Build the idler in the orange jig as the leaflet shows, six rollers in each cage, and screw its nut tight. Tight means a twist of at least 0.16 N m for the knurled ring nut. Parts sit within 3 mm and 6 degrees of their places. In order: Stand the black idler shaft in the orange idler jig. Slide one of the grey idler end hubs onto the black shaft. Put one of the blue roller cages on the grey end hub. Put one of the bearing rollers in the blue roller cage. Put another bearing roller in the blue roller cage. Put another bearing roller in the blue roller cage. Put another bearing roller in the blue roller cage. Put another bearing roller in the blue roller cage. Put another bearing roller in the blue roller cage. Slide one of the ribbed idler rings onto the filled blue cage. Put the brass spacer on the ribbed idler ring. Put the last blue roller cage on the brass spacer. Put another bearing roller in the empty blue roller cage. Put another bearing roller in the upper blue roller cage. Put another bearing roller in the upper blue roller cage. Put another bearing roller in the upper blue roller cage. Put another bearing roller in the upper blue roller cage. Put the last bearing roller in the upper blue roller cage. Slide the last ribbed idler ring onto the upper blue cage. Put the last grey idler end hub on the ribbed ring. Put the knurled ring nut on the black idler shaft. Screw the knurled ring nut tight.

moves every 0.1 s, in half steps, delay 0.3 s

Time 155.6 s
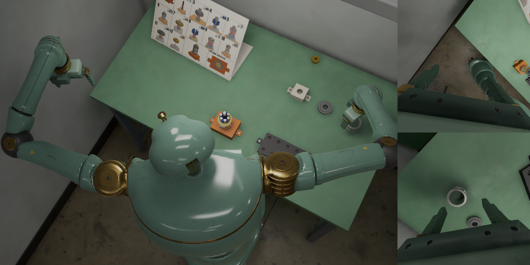C570 R613902403495600502420497440082e607808343 L367822415500600503600500501110e337792353

R498508500
R498502500
hold
R498500500
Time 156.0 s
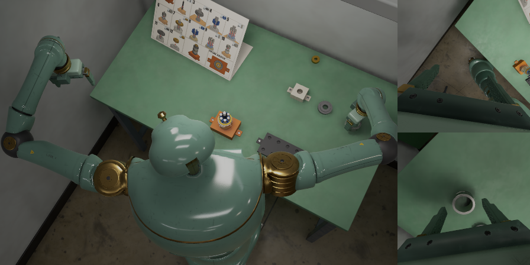C570 R617909404495600502421497439082e606811347 L367822415500600503600500501110e337792353

hold
hold
R498512502
R498526506e493508522
R498526504500498500500
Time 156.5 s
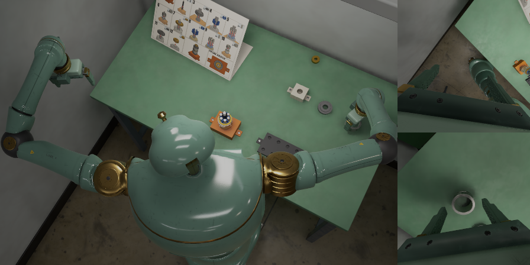C570 R616910404496600502421498439082e605812347 L367822415500600503600500501110e337792353

R500518502
R500512500
R502506498500500500460
R500502498500500500460
